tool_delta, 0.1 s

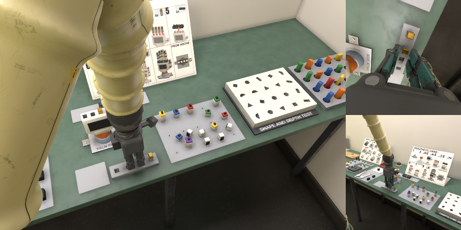R -101 703 391, 0 100 0, 35 0 -94, 26. Base. Camera 751, 2 78 62, 100 -2 0

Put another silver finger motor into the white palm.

R500500499500500499481 B500500500
